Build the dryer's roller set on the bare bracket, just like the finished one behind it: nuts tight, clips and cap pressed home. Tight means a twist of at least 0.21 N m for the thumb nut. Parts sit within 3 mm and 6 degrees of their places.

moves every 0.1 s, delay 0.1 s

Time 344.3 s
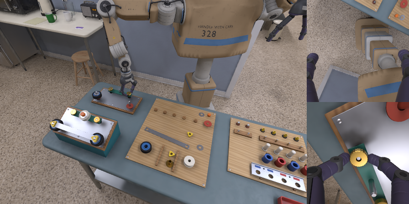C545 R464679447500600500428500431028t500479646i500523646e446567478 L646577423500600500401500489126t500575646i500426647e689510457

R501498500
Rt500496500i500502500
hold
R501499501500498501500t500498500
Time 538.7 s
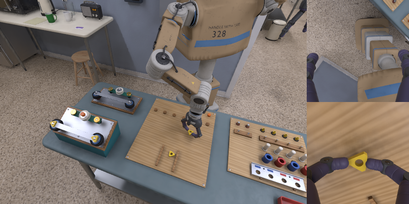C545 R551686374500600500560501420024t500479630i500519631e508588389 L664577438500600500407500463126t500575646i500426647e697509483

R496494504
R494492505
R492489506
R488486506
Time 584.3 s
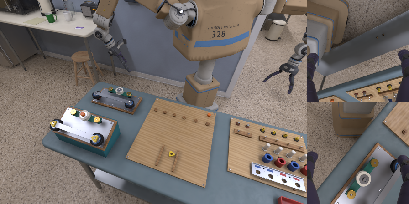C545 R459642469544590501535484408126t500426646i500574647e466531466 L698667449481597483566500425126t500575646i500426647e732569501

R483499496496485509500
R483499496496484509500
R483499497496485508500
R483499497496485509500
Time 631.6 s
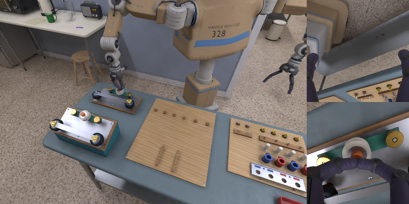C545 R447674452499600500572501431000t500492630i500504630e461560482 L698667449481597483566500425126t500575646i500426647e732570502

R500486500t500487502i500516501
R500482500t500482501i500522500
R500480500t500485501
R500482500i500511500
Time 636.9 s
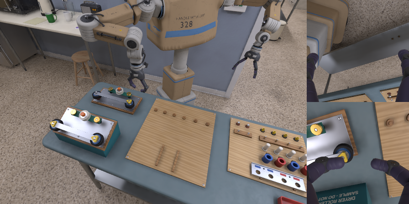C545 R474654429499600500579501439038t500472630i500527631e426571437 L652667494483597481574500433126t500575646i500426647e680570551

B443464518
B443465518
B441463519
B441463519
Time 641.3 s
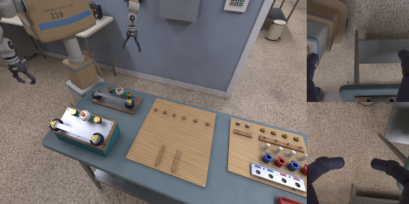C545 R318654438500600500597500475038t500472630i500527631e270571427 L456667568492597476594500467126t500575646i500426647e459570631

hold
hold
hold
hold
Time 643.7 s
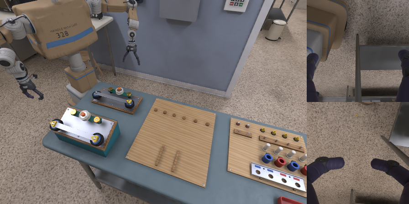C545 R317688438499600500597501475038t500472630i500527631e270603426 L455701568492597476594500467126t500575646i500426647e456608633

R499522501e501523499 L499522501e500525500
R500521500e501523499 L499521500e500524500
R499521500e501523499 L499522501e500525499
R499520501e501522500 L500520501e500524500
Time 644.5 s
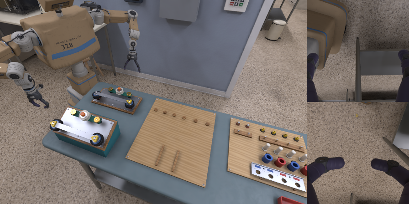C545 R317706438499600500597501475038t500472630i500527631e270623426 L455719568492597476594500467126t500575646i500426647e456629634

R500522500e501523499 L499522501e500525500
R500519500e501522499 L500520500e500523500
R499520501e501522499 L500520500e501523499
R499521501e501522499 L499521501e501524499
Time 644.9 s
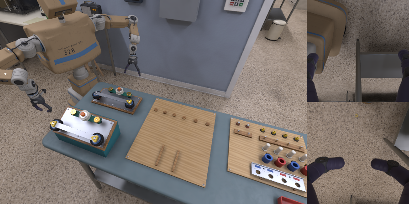C545 R317717438499600500597501475038t500472630i500527631e270633426 L455730568492597476594500467126t500575646i500426647e456640634

R499521500e501523499 L499522501e500525500
R499520500e501523499 L500521501500500500500e501524500
R499522501e502523499 L499521501e501524499
R499521501e502522499 L499520500e501524500
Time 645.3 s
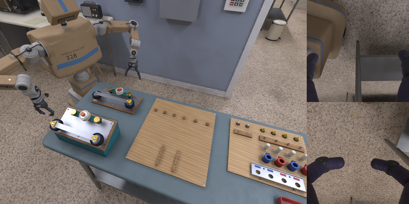C545 R317727438499600500597501475038t500472630i500527631e270642425 L455741568491597476594500467126t500575646i500426647e456651634

R499521501e501523499 L499521500e501524500
R500521500e502523499 L500522501e500524500
R500520500e502520498 L500520501e500523500
R500519501e502518498 L499518501e501522500
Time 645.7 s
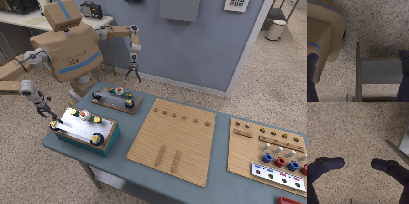C545 R317736438499600500597501475038t500472630i500527631e270652425 L455749568491597476594500467126t500575646i500426647e457661634

R499521501501500500500e502521498 L499520500e501524500
R498522501501500501500e502523498 L499521500e501525500
R498522501501500501500e503523498 L499520500e501524500
R498521502501500501500e503523498 L500518501e501523500
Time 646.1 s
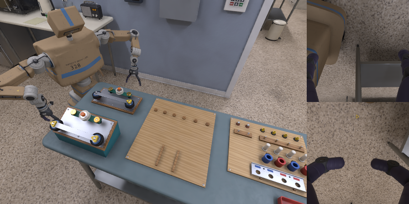C545 R317747438498600501597502475038t500472630i500527631e271661424 L455760568491597476594500467126t500575646i500426647e457671635

R498518502e502522498 L500515501e501522501
R498514501500500501500e502517498 L500512500e501518500
R498511501 L499510500
R499507501e502508499 L500506500e500510499
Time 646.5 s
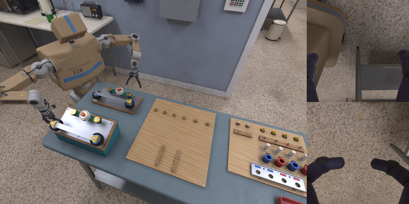C545 R316754439497600502597504475038t500472630i500527631e271668424 L455766568491597476594500467126t500575646i500426647e457679635

R499504501501500500500 L500503501
hold
R500499500500500500500 L500499500
R499500501
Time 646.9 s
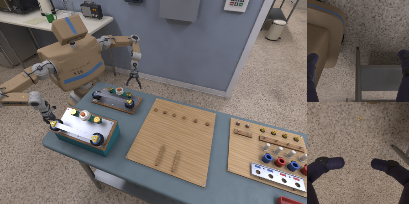C545 R316755439497600503597504475038t500472630i500527631e271669424 L455766568491597476594500467126t500575646i500426647e457680635

hold
hold
R499500500 L499500500
R499503500e502506499 L499503500e500507500
R500508500e503510498 L499508501e499513500
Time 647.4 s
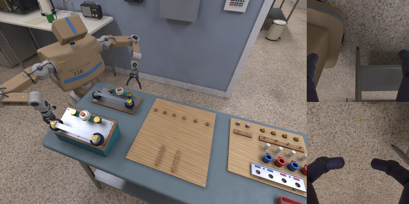C545 R316756439497600502597504475038t500472630i500527631e271670424 L455767568491597476594500467126t500575646i500426647e457681635

R500513500e503512498 L499513501e500517500
R499517501501500501500e503515498 L499516501e501519500
R498522501e504520497 L499520501e501523500
R497526502501500502500e504524497 L500524501e501526499
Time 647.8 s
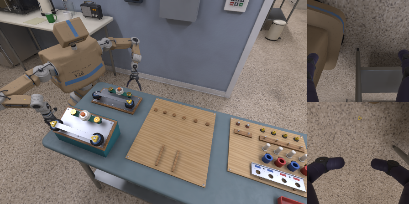C545 R316764439495600504597506475038t500472630i500527631e272677423 L455775568491597476594500467126t500575646i500426647e457690635

R497529503502500502500e505526497 L500526501e501527499
R497529503502500502500e505526497 L499525501500500500500e501526499
R497526502501500502500e505524497 L499523500e501525499
R497522503501500502500e504522497 L499520501e501522499
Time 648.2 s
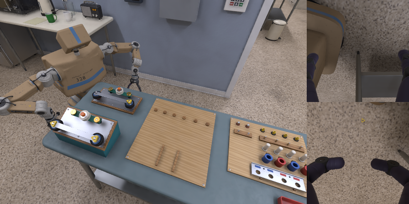C545 R315776440492600506597509476038t500472630i500527631e274688422 L455785568491597476594501467126t500575646i500426647e457701635

R497521503501500502500e504522497 L499519501e502521499
R496523503502500502500e503523497 L499520501e502522499
R497524502502500502500e503524497 L500521500e502523499
R497524502502500502500e504524497 L500521500e502523499
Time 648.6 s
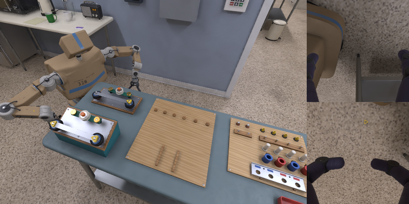C545 R313786441489599509596513476038t500472630i500527631e275698421 L454795569491597477594500467126t500575646i500426647e457710635

R496524503502500502500e504524497 L499522500e502523499
R496522503501500502500e504523497 L499519500e502522499
R496522503501500502500e504523497 L500519501e502522499
R496524503502500502500e505524497 L500521501e502522499
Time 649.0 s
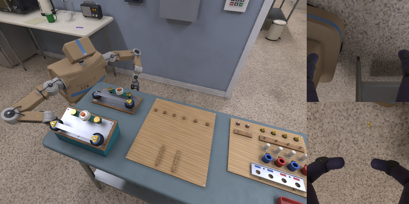C545 R311798442486598511596517476038t500472630i500527631e277708419 L454806569491597477594501467126t500575646i500426647e458720635

R496523503502500502500e505524497 L500520500500500500500e502521499
R496523504502500502500e505523496 L499520500e502521499
R496522504502500502500e505523496 L499520501e502521499
R496522503502500503500e505524496 L500520501e502521499
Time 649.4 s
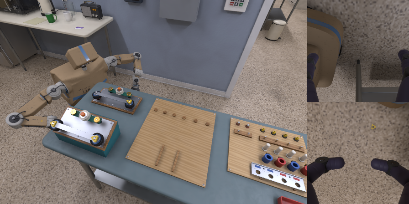C545 R310809444482597514595521477038t500472630i500527631e278718418 L454815569491597477594501467126t500575646i500426647e459729635

R495522503502500503500e505524496 L500519500e502521499
R496521503501500502500e505522497 L500518500e502520499
R496520504501500502500e504522497 L500518500e502519499
R496519504502500502500e504521497 L499517500e502518499
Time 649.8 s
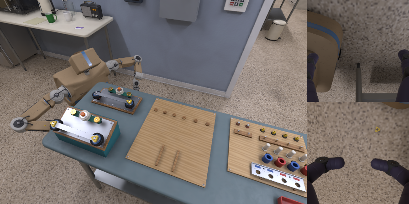C545 R308819445478596517594525477038t500472630i500527631e280728417 L454824569491597477594501467126t500575646i500426647e460737635

R496519503502500502500e505520497 L499517500e502518499
R496518503502500502500e505519497 L500516500e502517500
R496517503502500502500e504520497 L500515500e502516500
R497514502501500502500e503518497 L500511500e503515500
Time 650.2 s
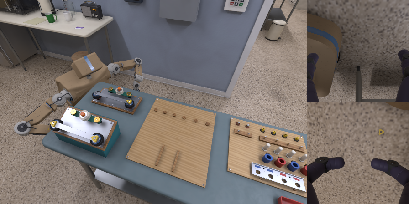C545 R306827446475595520593529478038t500472630i500527631e281736416 L454831568491597477594501467126t500575646i500426647e461744635

R497509502e502514498 L501507500e502511500
L501503500499500499500
R499500501501500500500
hold
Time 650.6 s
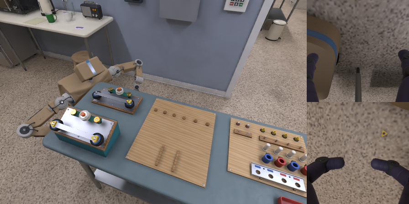C545 R306829447474594521593530479038t500472630i500527631e281739416 L455833568492597476594499467126t500575646i500426647e461746635

hold
hold
R500506501499500499500
R501514502498500498500
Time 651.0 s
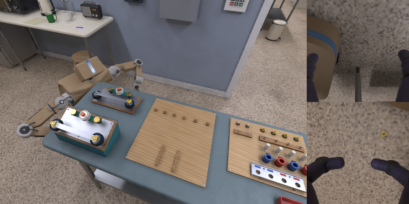C545 R306831447475595521593530478038t500472630i500527631e282740415 L455833568492597476594500467126t500575646i500426647e461746635

R502522502497500497500
R504529503496500495500
R505535503495501494500
R505538504495501494500
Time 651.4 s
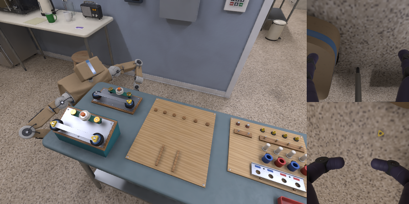C545 R308844448480597516594523477038t500472630i500527631e283745415 L455833568492597476594500467126t500575646i500426647e461746635

R504539503495500493500
R505539503495500493500e504516501
R505537502495501493500
R506537503495501493500
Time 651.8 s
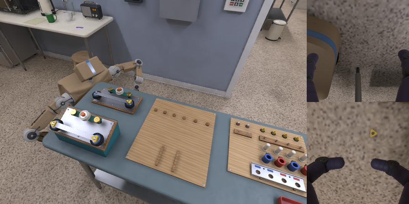C545 R310862449489599509596513475038t500472630i500527631e285754416 L455834568492597476594500467126t500575646i500426647e461747635

R506537504496500495500
R508536504497500496500
R510537504497500496500
R510538504497500496500
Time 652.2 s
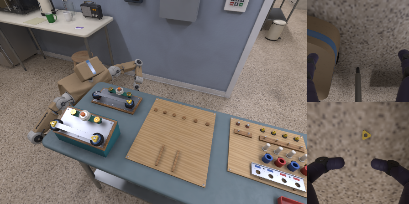C545 R314879450495600504596506474038t500472630i500527631e289766420 L455833568492597476594500467126t500575646i500426647e461746635

R508538504497500496500
R505537503497500496500e513527512
R502534501
R500531500
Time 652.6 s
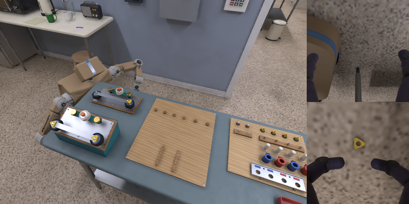C545 R316894451499600500597501474038t500472630i500527631e295778425 L455834568492597476594500467126t500575646i500426647e461747635

R499524501
R500517501
R500508500
hold
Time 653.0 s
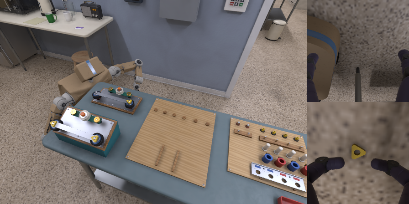C545 R316904451499600500597501474038t500472630i500527631e298784429 L455834568492597476594500467126t500575646i500426647e461747635

R500499500
hold
R500500500
R500504500500501499500
R500508499
R500511499
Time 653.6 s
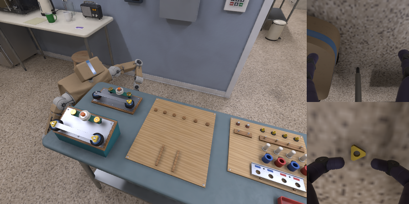C545 R316906451500600500596500473038t500472630i500527631e299785430 L455834568492597476594500467126t500575646i500426647e461747635

R501511499
R500509499
R500507500
R500504500
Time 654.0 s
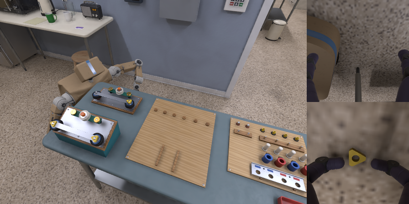C545 R317911451500600500596500473038t500472630i500527631e301789433 L455834568492597476594500467126t500575646i500426647e461747635

hold
R500499501
hold
Rt500505500i500495500
hold
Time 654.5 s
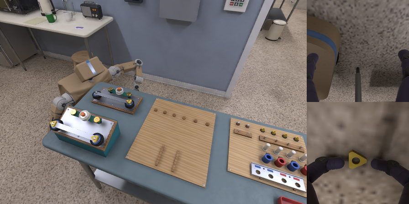C545 R317912451500600500596500473036t500473630i500526631e301789433 L455834568492597476594500467126t500575646i500426647e461747635

R500500500i500495500
Rt500503500i500495500
Ri500495500
Rt500502500i500495500
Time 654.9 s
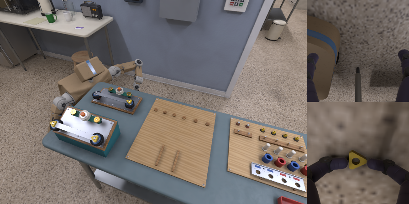C545 R317912451500600500596500473025t500478630i500520631e301789434 L455834568492597476594500467126t500575646i500426647e461747635

Rt500503500i500495500
Rt500503500i500495500
Rt500499500i500499500
Rt500501498i500496497
Rt500502498i500495497
Rt500504499i500494498
